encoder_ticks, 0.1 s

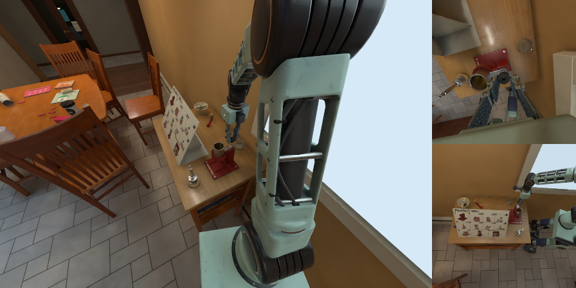R joints -7 18 -11 110 4 52 -26, 472 -16 203, 0 0 -100, 34 -94 0, 25. Torso joints 344. Base. Head -8 48. Camera -2 124 699, 66 -9 -74, -13 -99 0
1968,2257,1925,3297,2098,2641,1752,25,344,0,0,2048,1961,2592

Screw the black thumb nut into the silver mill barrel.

1969,2259,1925,3299,2099,2638,1751,16,344,0,0,2048,1961,2592
